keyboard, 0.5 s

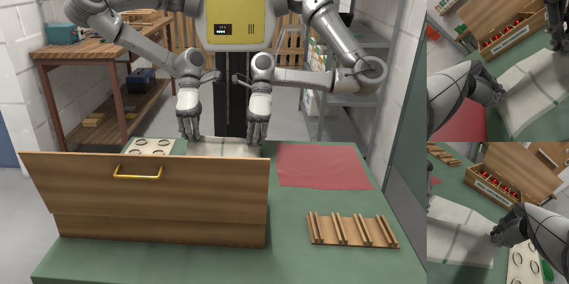R -72 465 922, 5 100 -4, -17 -3 -99, 0, tips 17 43 135, 26 53 135, 7 53 136, -11 52 132. L 106 485 920, -8 100 -2, 8 3 100, 0, tips 17 -41 135, 26 -52 135, 8 -55 137, -11 -51 132. Base. Camera 539, -1 47 88, 100 3 0

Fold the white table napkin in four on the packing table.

R> r33 w3 q1 l1 L> r40 s4 e1
